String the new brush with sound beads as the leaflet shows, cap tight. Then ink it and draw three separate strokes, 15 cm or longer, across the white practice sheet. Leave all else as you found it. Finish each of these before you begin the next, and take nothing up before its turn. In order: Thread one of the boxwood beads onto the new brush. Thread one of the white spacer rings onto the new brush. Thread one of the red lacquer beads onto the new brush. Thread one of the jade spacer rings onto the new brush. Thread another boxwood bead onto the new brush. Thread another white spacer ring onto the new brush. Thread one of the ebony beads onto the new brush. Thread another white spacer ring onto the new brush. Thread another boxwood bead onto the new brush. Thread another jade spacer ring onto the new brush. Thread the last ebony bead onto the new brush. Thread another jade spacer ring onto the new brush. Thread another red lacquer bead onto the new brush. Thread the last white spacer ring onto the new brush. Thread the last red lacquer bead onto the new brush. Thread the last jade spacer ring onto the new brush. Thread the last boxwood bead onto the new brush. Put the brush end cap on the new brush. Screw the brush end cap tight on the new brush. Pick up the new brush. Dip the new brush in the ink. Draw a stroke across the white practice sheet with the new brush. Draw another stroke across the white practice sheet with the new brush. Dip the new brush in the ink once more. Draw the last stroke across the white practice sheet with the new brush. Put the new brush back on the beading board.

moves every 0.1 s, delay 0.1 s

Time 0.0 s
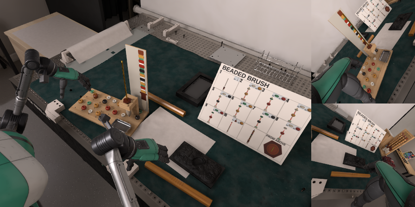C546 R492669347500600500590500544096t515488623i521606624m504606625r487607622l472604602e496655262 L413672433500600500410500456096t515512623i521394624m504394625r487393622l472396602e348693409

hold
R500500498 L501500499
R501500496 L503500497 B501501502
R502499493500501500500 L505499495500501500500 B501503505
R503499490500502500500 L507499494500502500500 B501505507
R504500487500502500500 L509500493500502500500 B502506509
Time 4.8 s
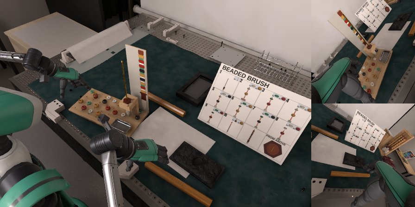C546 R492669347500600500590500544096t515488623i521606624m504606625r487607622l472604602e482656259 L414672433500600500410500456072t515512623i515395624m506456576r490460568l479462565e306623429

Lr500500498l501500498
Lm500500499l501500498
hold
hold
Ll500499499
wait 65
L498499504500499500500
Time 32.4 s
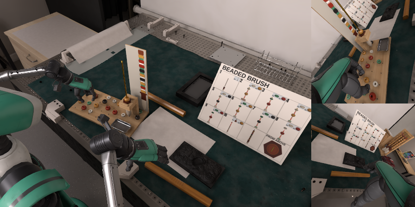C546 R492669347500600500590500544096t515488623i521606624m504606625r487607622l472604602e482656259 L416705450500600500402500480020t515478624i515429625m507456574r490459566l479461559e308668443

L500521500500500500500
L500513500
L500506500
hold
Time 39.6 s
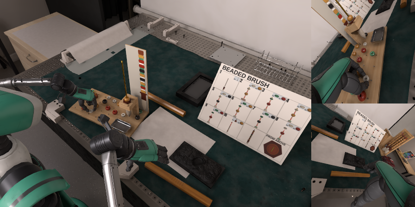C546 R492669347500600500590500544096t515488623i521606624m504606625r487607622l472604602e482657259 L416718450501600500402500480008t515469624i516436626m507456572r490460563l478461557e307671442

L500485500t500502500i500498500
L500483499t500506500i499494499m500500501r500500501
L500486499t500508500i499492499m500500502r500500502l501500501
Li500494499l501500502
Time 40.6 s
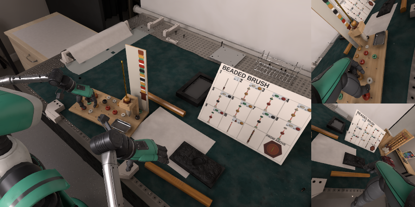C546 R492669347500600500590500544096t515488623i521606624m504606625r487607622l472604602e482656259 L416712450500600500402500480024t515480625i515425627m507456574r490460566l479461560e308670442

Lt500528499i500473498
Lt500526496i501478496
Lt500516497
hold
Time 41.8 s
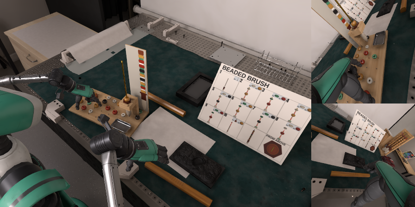C546 R492669347500600500590500544096t515488623i521606624m504606625r487607622l472604602e482656259 L416712450500600500402500480058t515504624i515406625m507456574r490460566l479461560e308670442

Lt500488493i500513487
Lt500490486i501511484
Lt501490485i501510489
Lt501491489i501509496
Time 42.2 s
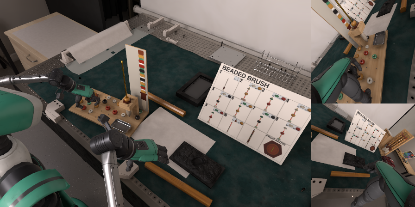C546 R492669347500600500590500544096t515488623i521606624m504606625r487607622l472604602e482656259 L416712450500600500402500480032t516487612i516424608m507456574r490460566l479461560e308670442

Lt501491495i500503500
Lt500497498i500503500
Lt500496499
Lt500497500
Lt500498500
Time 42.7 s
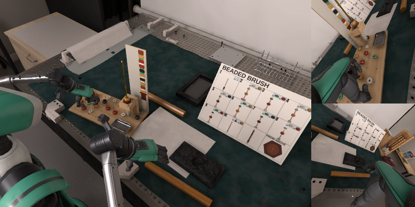C546 R492669347500600500590500544096t515488623i521606624m504606625r487607622l472604602e482656259 L416712450500600500402500480022t516479606i517429608m507456574r490460566l479461560e308670442

Li500503499m500500499r500500499l500500499
Li500501500m499500500r499500500l500499500
Lt501499500l500500501
Li500499500r500500501l500500501
Lt500499500
hold
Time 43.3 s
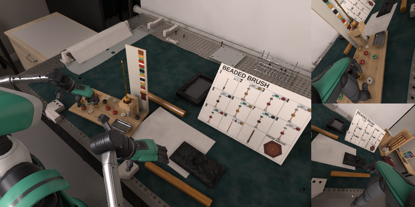C546 R492669347500600500590500544096t515488623i521606624m504606625r487607622l472604602e482656259 L416712450500600500402500480019t517477606i517430607m506456574r490460566l479461560e308670442

hold
L499507501
L499515501
L500520500
L500520500
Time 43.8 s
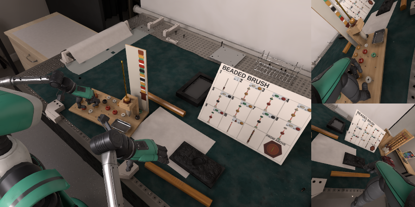C546 R492669347500600500590500544096t515488623i521606624m504606625r487607622l472604602e482656259 L416717450500600500402500480019t517477606i517430607m506456574r490460566l479461560e308671442

L500517500
L500513499e500499500
L500509499
L500506500
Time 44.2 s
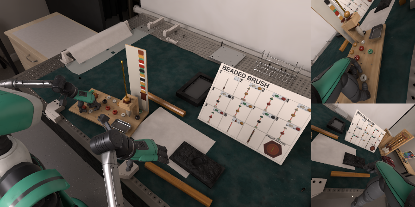C546 R492669347500600500590500544096t515488623i521606624m504606625r487607622l472604602e482656259 L416723450500600500402500480019t517477606i517430607m506456574r490460566l479461560e308671442

hold
hold
Lt501497500i500502501
Lt501495500i500504501
hold
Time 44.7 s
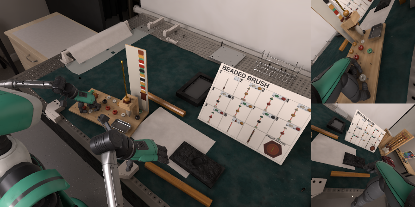C546 R492669347500600500590500544096t515488623i521606624m504606625r487607622l472604602e482656259 L416724450501600500402501480016t517474606i517431607m506456574r490460566l479461560e308671442

L499502500i500505500
Lt500498500i501505500
Li501505500
Lt500498500i501504500
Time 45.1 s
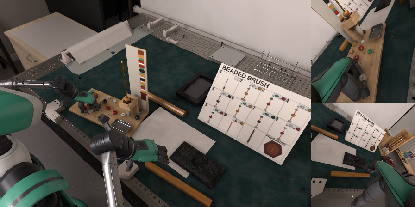C546 R492669347500600500590500544096t515488623i521606624m504606625r487607622l472604602e482656259 L416724450501600500402501480010t518471606i518436607m506456574r490460566l479461560e308671442

Lt500501500i499500500
Lt500499499i500501499m501500499r500500499l500500499
Lt500498499i500503499m501500497r500500497l501500497
hold
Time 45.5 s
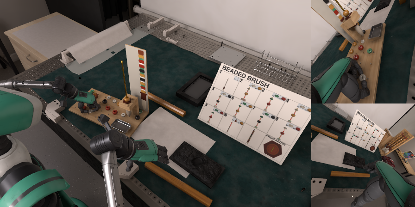C546 R492669347500600500590500544096t515488623i521606624m504606625r487607622l472604602e482656259 L416724450501600500402501480009t518470606i518437607m506456573r490460565l479461559e308672442

Lt500497500i500504500m500500497r500500497l501500497
Lm500500497r500500497l500500497
L499500500t500497499m500500497r500500497
L499497500i501504499m500500497r500500497l500500498
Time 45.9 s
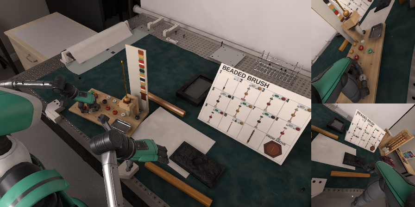C546 R492669347500600500590500544096t515488623i521606624m504606625r487607622l472604602e482656259 L416724450501600500402501480008t518470606i518437608m507456569r490460561l479461555e308671442

L500493500
L501490500m500500497r500499498l500499498
L501490500
L500493500
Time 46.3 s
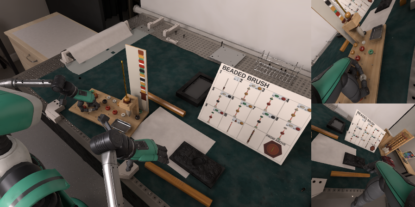C546 R492669347500600500590500544096t515488623i521606624m504606625r487607622l472604602e482656259 L416720450500600500402500480008t518469606i518437608m507456565r490459559l479460553e308671442

Lt500498499m500499499r500499499l500499499
hold
hold
L500495500
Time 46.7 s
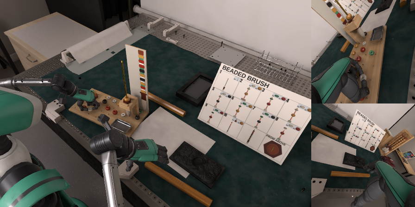C546 R492669347500600500590500544096t515488623i521606624m504606625r487607622l472604602e482656259 L416720450500600500402500480008t518469606i518437608m507455564r490458558l478459552e308671442

L500490499
L501481499
L503474498
L506463499500498500500
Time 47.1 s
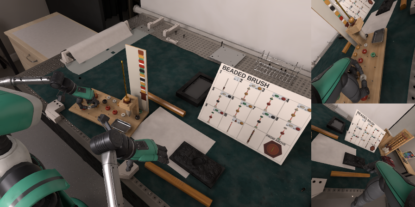C546 R492669347500600500590500544096t515488623i521606624m504606625r487607622l472604602e482656259 L417711450500600500402500480008t518469606i518437608m507455564r490458558l478459552e308669443

L509457500500496501500
L512453499500493500500
L515452497500492500500
L518452496500491500500e529489513
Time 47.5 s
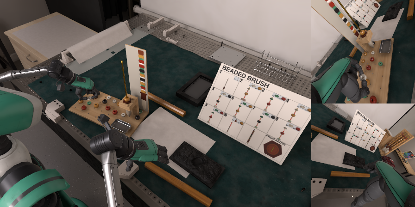C546 R492669347500600500590500544096t515488623i521606624m504606625r487607622l472604602e482656259 L421695449500600500404500472008t518469606i518437608m507455564r490458558l478459552e316667446

L520452495500491500500
L521453495500491500500
L522451496500491500500
L522451496500491501500
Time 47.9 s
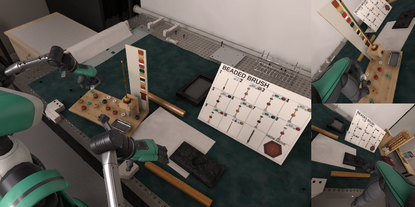C546 R492669347500600500590500544096t515488623i521606624m504606625r487607622l472604602e482657259 L430675448500600500409500460008t518469606i518438608m507455564r490458558l478459552e331661451

L521449497500491500500
L522449496500491500500e538471499
L522450495500491500500
L521450494501491500500
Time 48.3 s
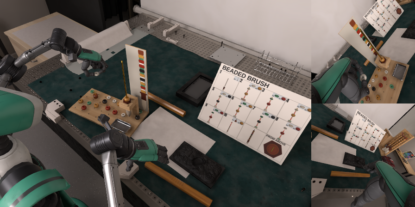C546 R492669347500600500590500544096t515488623i521606624m504606625r487607622l472604602e482656259 L440651445500600499415499447008t518469606i518438608m507455564r490458558l478459552e347650450

L520451495501491500500
L523454495501491500500
L527461494500492500500
L534478493500493500500
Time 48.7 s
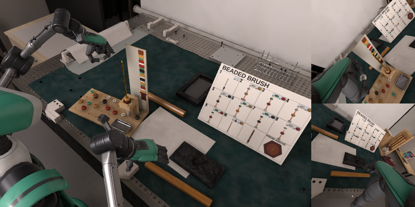C546 R492669347500600500590500544096t515488623i521606624m504606625r487607622l472604602e482656259 L449635444499600499422499438008t518469606i518438608m507455564r490458558l478459552e363637444

L539494493501495499500
L536503494501497499500e526491485
L529504495
L519503496
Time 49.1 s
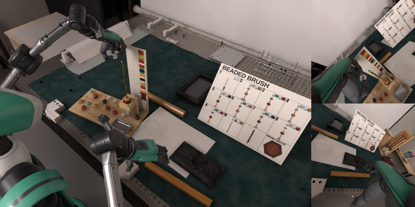C546 R492669347500600500590500544096t515488623i521606624m504606625r487607622l472604602e482657259 L464634440499600499425499434008t518469606i518438608m507455564r490458558l478459552e375633437

L511501496
L505501498
hold
L500501500
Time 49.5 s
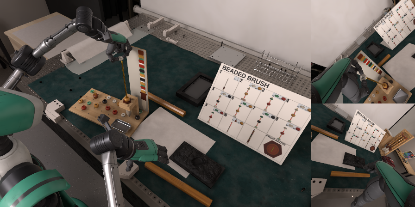C546 R492669347500600500590500544096t515488623i521606624m504606625r487607622l472604602e482657259 L466635440500600500425500434008t518469606i518438608m507455564r490458558l478459552e377632436

hold
hold
L501500500
L502501500
L502503500
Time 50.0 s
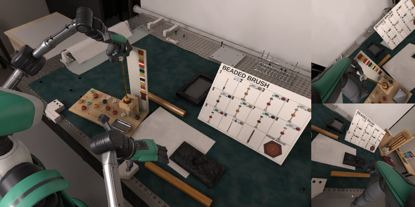C546 R492669347500600500590500544096t515488623i521606624m504606625r487607622l472604602e482657259 L466635440500600500425500434008t518469606i518438608m507455564r490458558l478459552e377633436

L501504500
L500503500
L500503500
L500503500
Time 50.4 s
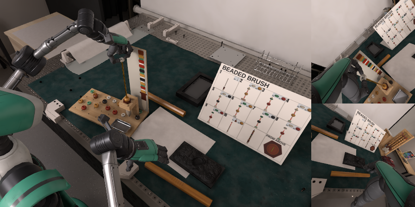C546 R492669347500600500590500544096t515488623i521606624m504606625r487607622l472604602e482657259 L467636440500600500425500434008t518469606i518438608m507455564r490458558l478459552e377634437

L500504500
L500504500
L500505499
L500504499
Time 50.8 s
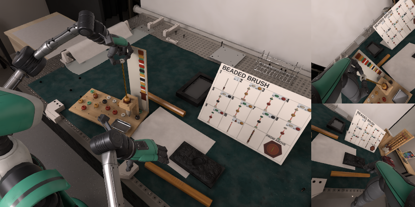C546 R492669347500600500590500544096t515488623i521606624m504606625r487607622l472604602e482657259 L467638440500600500425500434008t518469606i518438608m507455564r490458558l478459552e377635437

L500504500
hold
hold
hold
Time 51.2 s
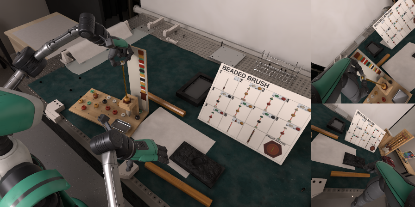C546 R492669347500600500590500544096t515488623i521606624m504606625r487607622l472604602e482657259 L467640440500600500425500434008t518469606i518438608m507455564r490458558l478459552e377635438

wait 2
Lt500499501i500503500
Lt501506509i498494510m500501501
Lt498519516i496476517m500501505r500500502l500500501
Lt499531516i497464514m500500506
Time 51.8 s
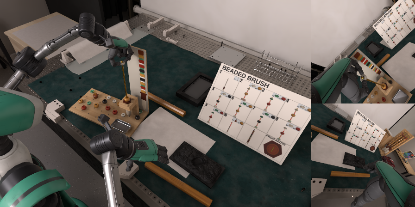C546 R492669347500600500590500544096t515488623i521606624m504606625r487607622l472604602e482657259 L467640440500600500425500434013t518473612i517434615m507456565r490458558l478459552e377635438

Lt498534507i500469505m500500506r500501506l501502505
Lm500500506r500500504l500501503
Lt499510498i501492498r499500504l500501502
Lt499504499l500500502
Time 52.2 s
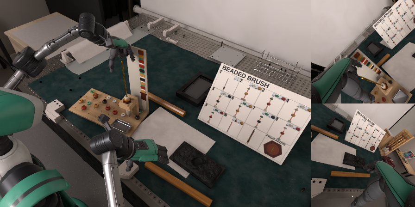C546 R492669347500600500590500544096t515488623i521606624m504606625r487607622l472604602e482657259 L467640440500600500425500434067t516509624i515397625m507456573r490459563l479460556e377635438

Lr500500502
Lt500502500
Lt500501500r500501501l500500502
L498499502t500489501i500505501r500501501
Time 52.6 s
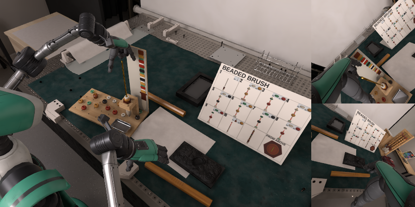C546 R492669347500600500590500544096t515488623i521606624m504606625r487607622l472604602e482657259 L467640440500600500425500434072t515512623i515394624m507456575r490459565l479461558e377635438

L495499506i500511502
L490499512t500489500i500511501
L484498517t500490500i500512500
L479503520500499500500t500487500i500512500
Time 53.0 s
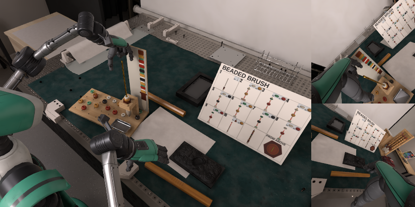C546 R492669347500600500590500544096t515488623i521606624m504606625r487607622l472604602e482657259 L464639443500600500425500434053t515500624i516406625m507456575r490460566l478461559e373636440

L476515520500497500500t500486500i500512500
L478529515500495500500t500488500i500513500e474517516
L484539506500495500500t500499500i500504500e477520514
L488545499500495501500t500496500i500504500m500500498r500500499l501500499e481522511
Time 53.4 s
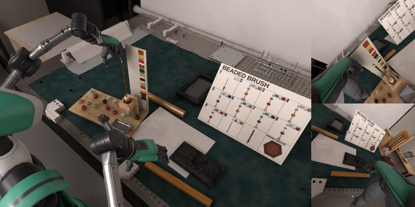C546 R492669347500600500590500544096t515488623i521606624m504606625r487607622l472604602e482657259 L456647450501600500428501430030t515484624i516422625m507456575r490460566l478461559e364643446

L490547497500495501500t500501500m499500500r500501500l501500500e483523509
L490548497500495500500t500497500i500505500r500500501e484522508
L492549497499495500500t500496500m500500501r500500501e487522507
L495548497499495500500e490521505
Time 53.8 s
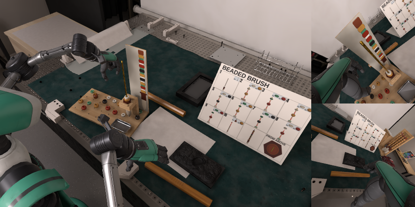C546 R492669346500600500590500544096t515488623i521606624m504606625r487607622l472604602e482657259 L451667449500600500433501425027t515483624i516425625m506456574r490460566l479461559e357652450

L496547496500494501500i500503500m500500499r500500499e492520503
L494548495500494500500t500494499i500508499m500500497r500500497l500500498e492519502
L492550495500495500500t500499500i500501500m500501500r500500499l500501500
L493550497500495500500i500498500m500500501r500500501l500500501
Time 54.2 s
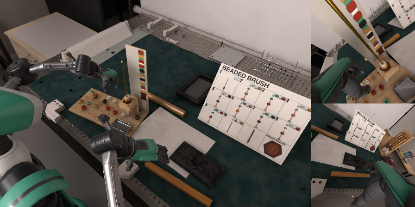C546 R492669346500600500590500544096t515488623i521606624m504606625r487607622l472604602e482656259 L449690447500600500440500420018t515477624i516431625m506457572r490460565l479461558e353661451

L496547499500495500500
L498542500i499498500
L500535499
L501527498500499500500e500508499
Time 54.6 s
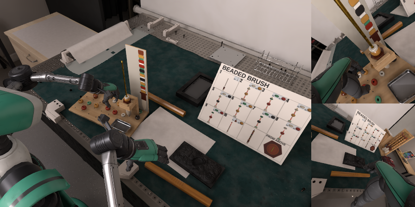C546 R492669347500600500590500544096t515488623i521606624m504606625r487607622l472604602e482656259 L448708447500600500444500417022t515479624i515428625m506456574r490460566l479461560e352669451

L501519498
L500510499
hold
hold
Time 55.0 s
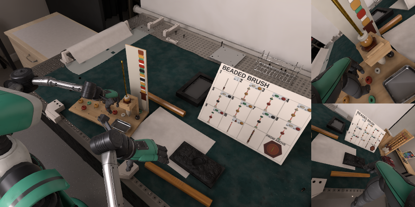C546 R492669347500600500590500544096t515488623i521606624m504606625r487607622l472604602e482656259 L448713446500600500445500417022t515479624i515427625m506456574r490460566l479461560e352670450

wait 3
L500499500
hold
L500499500
hold
hold
L501505500
L501510501
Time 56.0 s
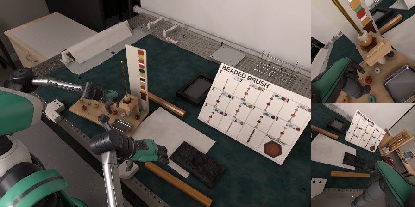C546 R492669347500600500590500544096t515488623i521606624m504606625r487607622l472604602e482656259 L448713447500600500445500417022t515479624i515427625m506456574r490460566l479461560e352670450

L501512501
L500510500
L500508499
L499505499
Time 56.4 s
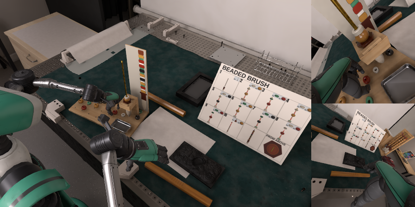C546 R492669347500600500590500544096t515488623i521606624m504606625r487607622l472604602e482656259 L448718447500600500445500417022t515479624i515427625m506456574r490460566l479461560e352672450

L499503499
hold
hold
hold
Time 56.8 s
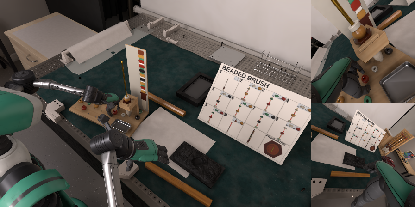C546 R492669347500600500590500544096t515488623i521606624m504606625r487607622l472604602e482656259 L448719446500600500445500417022t515479624i515427625m506456574r490460566l479461560e352673450

Lt500495500i500505500
hold
Li500505500
Lt500496500i500505500
Li500505500
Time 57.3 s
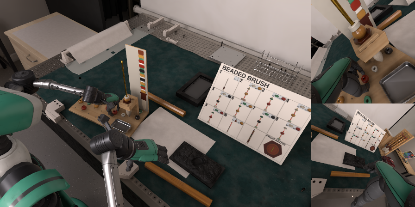C546 R492669347500600500590500544096t515488623i521606624m504606625r487607622l472604602e482656259 L448719446500600500445500417013t515473624i515433626m506456574r490460566l479461560e352673450

Lt500496500i500505500
Lt500498499i500503499r500500499
Lt500493498i501507498m500500498r500500498l500500498
Lt501489497i502511497m500500497r500500497
Lm500500497r500500497l501500497
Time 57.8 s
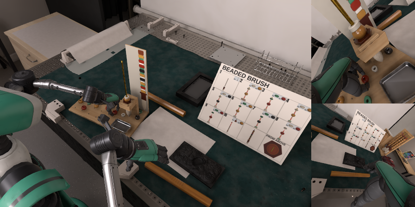C546 R492669347500600500590500544096t515488623i521606624m504606625r487607622l472604602e482656259 L448719446500600500445500417012t515473624i515435625m506456573r490460565l479461559e352673450

Lt501488497i502511497m500500497r500500497
Li501511497m500500497r500500497l501500498
Lm500500497r500500497l500500498
hold
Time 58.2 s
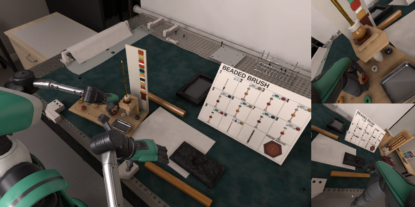C546 R492669347500600500590500544096t515488623i521606624m504606625r487607622l472604602e482656259 L448719446500600500445500417011t515472624i516436625m506456569r490460561l480461556e352673450

Lm500500497r500500497l500500498
L500497500
L500494500m500500497r500499498l500499498
L500486500
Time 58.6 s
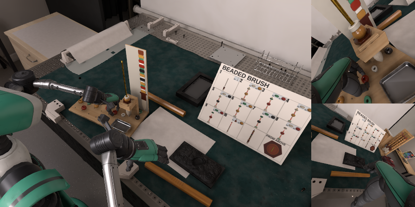C546 R492669347500600500590500544096t515488623i521606624m504606625r487607622l472604602e482656259 L448718447500600500445500417011t515472624i515436625m506456566r490460558l479460553e352672450

L499478500m500499498r500499498l500499498
L500468500500501500500
L500461499500502500500e502482502
L501455498500503500500m500500499r499498499l500499499e503478502
